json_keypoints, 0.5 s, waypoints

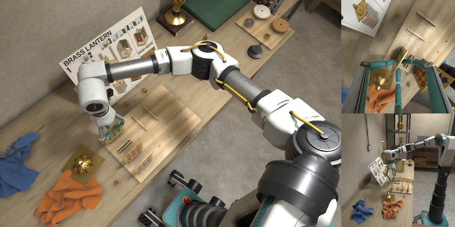R 539 -29 906, -4 0 -100, -99 11 4, 24, tips 0 -18 199, 16 9 199, -15 9 199. Base. Camera 243 101 1808, 16 -34 -93, -80 -60 9
{"arm": {"points": [543.9, -28.7, 1025.8, 560.5, -31.0, 905.0, 517.3, -26.3, 906.8], "thumb": [0.0, -18.2, 199.3], "index": [15.8, 9.3, 199.1], "middle": [-15.3, 9.4, 199.2]}, "base": [0.0, 0.0, 0.000]}

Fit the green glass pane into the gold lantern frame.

{"arm": {"points": [543.4, -28.8, 1025.1, 555.9, -30.5, 904.5, 521.3, -26.8, 905.9], "thumb": [0.0, -14.2, 199.3], "index": [12.8, 7.4, 199.1], "middle": [-11.3, 6.4, 199.2]}, "base": [0.0, 0.5, 0.000]}
